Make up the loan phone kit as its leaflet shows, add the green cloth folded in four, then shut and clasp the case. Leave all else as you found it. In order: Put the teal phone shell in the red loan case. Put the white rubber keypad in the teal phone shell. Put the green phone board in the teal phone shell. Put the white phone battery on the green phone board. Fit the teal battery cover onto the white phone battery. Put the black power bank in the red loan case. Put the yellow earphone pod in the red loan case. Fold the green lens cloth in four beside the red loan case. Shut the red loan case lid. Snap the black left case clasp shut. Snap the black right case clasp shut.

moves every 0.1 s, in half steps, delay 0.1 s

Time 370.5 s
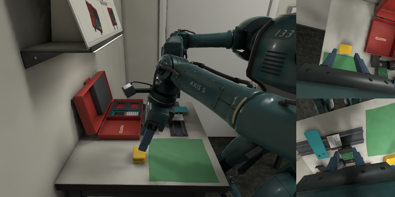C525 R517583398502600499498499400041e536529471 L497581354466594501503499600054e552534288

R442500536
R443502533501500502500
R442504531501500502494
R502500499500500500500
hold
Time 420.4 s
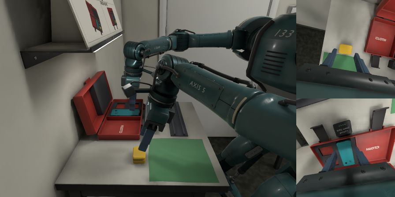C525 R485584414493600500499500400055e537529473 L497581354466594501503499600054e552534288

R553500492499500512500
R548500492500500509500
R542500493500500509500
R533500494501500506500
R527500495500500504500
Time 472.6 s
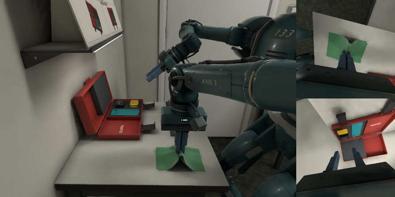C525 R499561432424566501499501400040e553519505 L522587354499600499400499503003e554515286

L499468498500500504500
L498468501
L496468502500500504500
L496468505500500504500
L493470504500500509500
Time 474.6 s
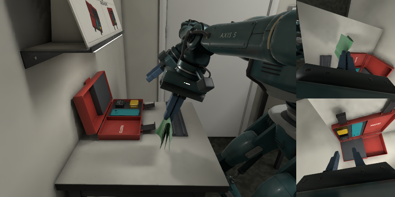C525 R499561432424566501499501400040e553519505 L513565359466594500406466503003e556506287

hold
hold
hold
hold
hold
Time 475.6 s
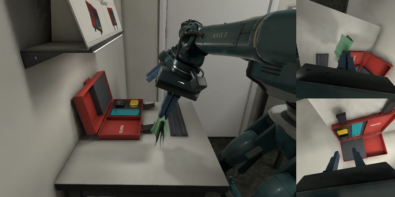C525 R499561432424566501499501400040e553519505 L508565364462592500408462503003e552506292

L460498535500500509500e475492534
L462498534500500509500e476494536
L462498534500500509500e478496535
L461498537502500508500e478502535
L461498537500502509500e479500536
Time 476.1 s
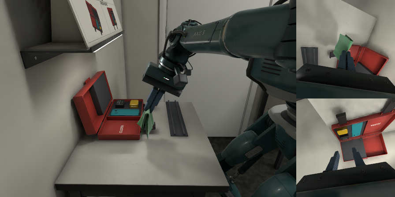C525 R499561432424566501499501400040e553519505 L497565373455590501411455503002e545505301

L460500535500502509500e481500535
L459502533500500509500
L459504533500500509500
L460504535500500509500
L460504535500500509500
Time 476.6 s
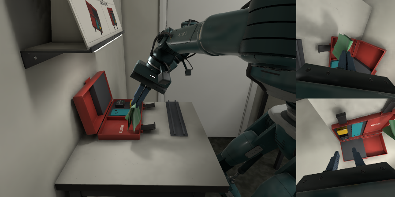C525 R499561432424566501499501400040e553519505 L487566382449586501414449504002e540506311

L460502535500500509500
L460504531500500509500
L460508526502500508500
L460512519502500508500
L462512514501500506500
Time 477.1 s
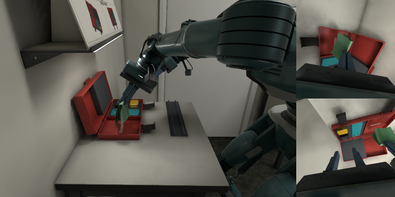C525 R499561432424566501499501400040e553519505 L477567389444583501417444503002e537509319

L468512508500500504500
L476510506500500504500
L488506504
hold
hold
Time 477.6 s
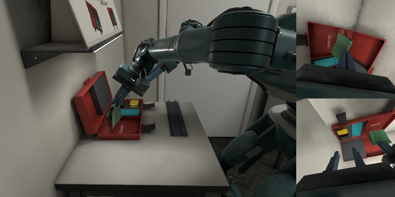C525 R499561432424566501499501400040e553519505 L471569391441580501420441503002e535512323

hold
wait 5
L493500499
L487502500
L481502503e498498513
L478502505
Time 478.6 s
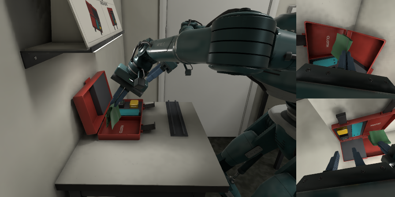C525 R499561432424566501499501400040e553519505 L469570391441581501419441503002e535512324

L475502504
L476506502
L476508502
L479512502
L485518501
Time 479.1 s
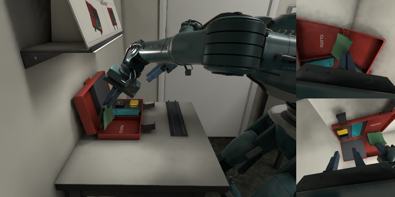C525 R499561432424566501499501400040e553519505 L463571392441581501419441503002e534514328

L493522499
L504522500
L513520500
L520514499
L521508498
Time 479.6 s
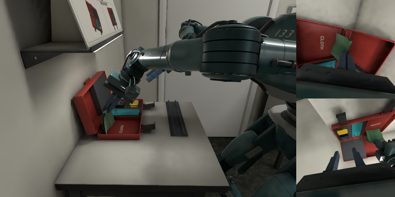C525 R499561432424566501499501400040e553519505 L464577392441580501420441503002e534516327

L524504498
L527504499
L527504499
L525504500499500498500e502492495
L523502501e503488494
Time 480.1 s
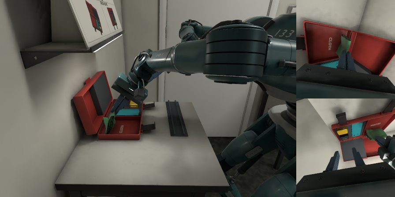C525 R499561432424566501499501400040e553519505 L471578392441581501419441503002e534515324

L522502502
L518504499
L513502500
hold
L503500501
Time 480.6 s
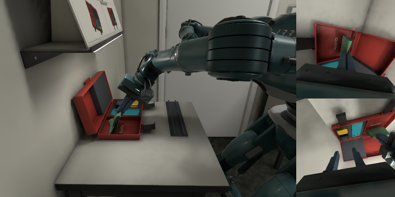C525 R499561432424566501499501400040e553519505 L475578392441581501419441503002e535514323

hold
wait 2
L504504500
L509508500501500502500
L513510500
L515512499499500503500
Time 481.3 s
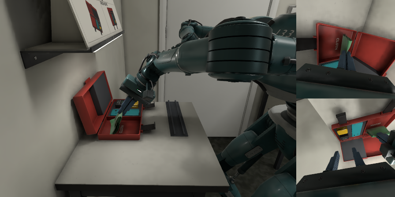C525 R499561432424566501499501400040e553519505 L476579392441580502420441503002e535515323

L515512499499500503500
L518514499
L516516500501500502500
L516518500
L513518500499500503500
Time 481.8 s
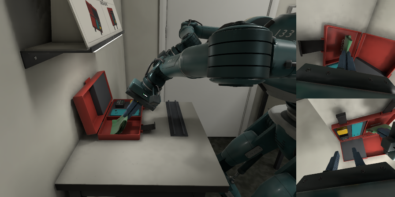C525 R499561432424566501499501400040e553519505 L481583392439579502421439503002e535517322

L513518500
L513518500
L513518500501500502500
L511516499
L508516498499500503500
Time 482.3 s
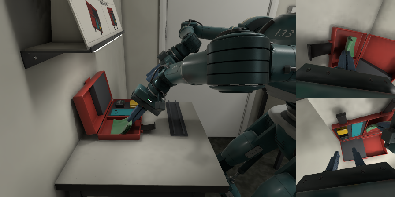C525 R499561432424566501499501400040e553519505 L484588392438578502422438503002e535519321

L506512499
L507510501
hold
hold
hold
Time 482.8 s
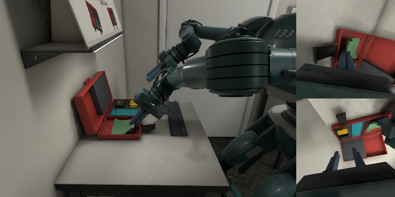C525 R499561432424566501499501400040e553519505 L485590391437578501422437503002e534520321

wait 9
L500500500501500502514
L500500500501500502510
hold
hold
hold
hold
L502498499
L504494500
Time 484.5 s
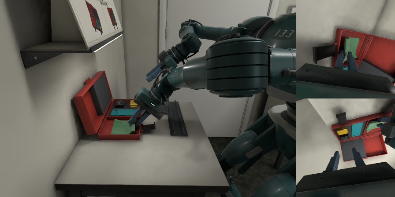C525 R499561432424566501499501400040e553519505 L485590391437577501423437503012e534520321

L509488500
L512486501
L514484501e502482499
L516482500
L518478499
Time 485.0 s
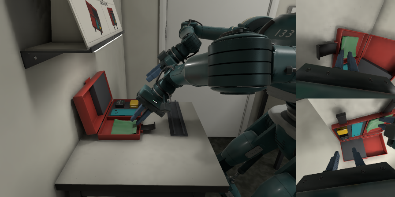C525 R499561432424566501499501400040e553519505 L488586391436577502423436503012e535517321

L520472499
L521466498
L520460499
L519458501
L517464502
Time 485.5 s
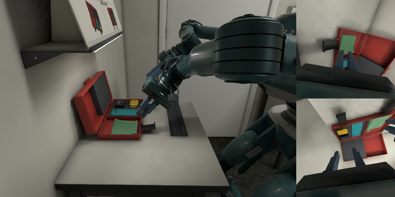C525 R499561432424566501499501400040e553519505 L493579391436577502423436503012e536513319

L514474501
L509484500
L502492499
hold
hold
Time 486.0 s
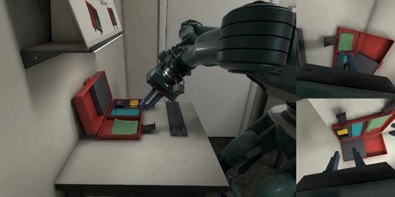C525 R499561432424566501499501400040e553519505 L496573391436577501423436503012e537510318

hold
R491500505498500501495 L495498496506496499496
R482498509498498501500 L493494490512490498500
R473498512497496499495 L487488484521484498500
R467498515496494500495 L482486480527480499497
R464498517496494500495 L482486475527478499500
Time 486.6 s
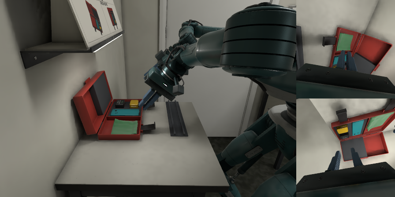C525 R496561433424565499500499400033e555520506 L494571390437578504422438493007e538511314

R464498517496494500495 L483486477527478499500e514506463
R464498517496496500495 L483486477529478498500e515504465
R464500517496496500495 L481484478529478498500
R464500517496494500495 L481486478529480498500
R462500518494494501495 L481486478529480498500
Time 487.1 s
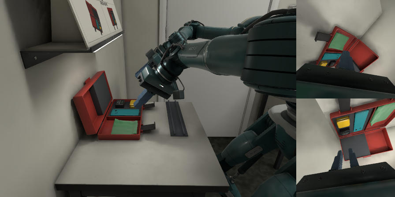C525 R486560438425565493505495400020e558520510 L489567383437577511426444462000e541513305

R462498518495494503495 L480484476529478498500
R465498519496496502495 L479484477527478499500
R467498518496496500496 L475484479527478499500
R467498518496494500497 L469486480529478498500
R466496516496494500497 L461488482529478498500
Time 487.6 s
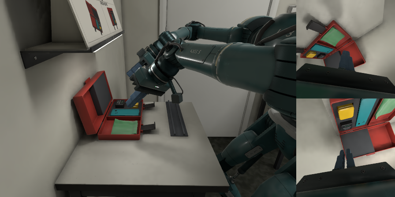C525 R476560443425564486510491401004e560522512 L483563377435573518437460434000e546518296

R464496517496494500500 L454492482527478499500
R463498515496494500500 L452492483527478499500
R464500517496496502500 L451494481529478498500
R464498517495496503500 L451492481529478498500e503508496
R464496517494494501500e495498496 L452492483529478498500
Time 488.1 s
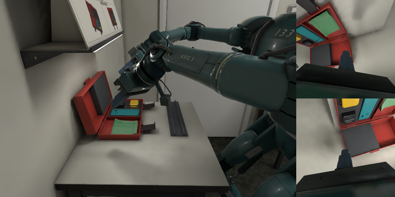C525 R466559447425563480515487402000e560522512 L471561372432569523451480415000e547522294

R462498514496494500500e491494491 L452488483527480499500
R464498508 L452490483527480499500
R462506502498498501500 L450492484527478499500
R461506496 L451492493527478499500
R464508492 L450498504523482501500
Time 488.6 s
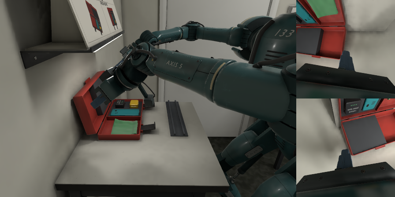C525 R456559449425562475519484403000e556522508 L458558367428564526469503405000e546525296

R467506490 L453508514518486499500
R473504492 L463510515512492501500
R480502493 L475510516507496501500
R491502496 L486506508
hold
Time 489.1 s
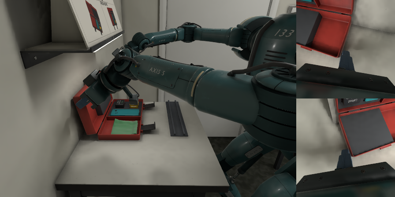C525 R449561447425562475519484403000e552523504 L448560370426561527477515404000e542528302

hold
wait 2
R500500500 L501500502
R501500497 L500500504
R499500494 L501500506
R501500493 L500500504
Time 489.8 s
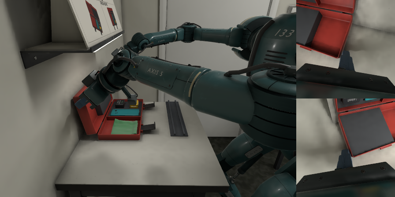C525 R449561447425562475519484403000e552523504 L448560371426561527477515404000e542528302

R499500494 L500500504
R500500491 L498500505
L500500504
R500500491 L501500506
hold
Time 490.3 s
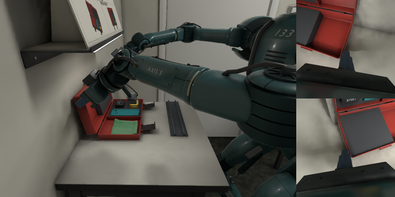C525 R449561446425562476518484403000e552523503 L448560372425561527478515404000e541528303

hold
R501498490
R506498490 L506498506
R512496489 L513496507
R518494488 L519494506
R524494489 L524494507
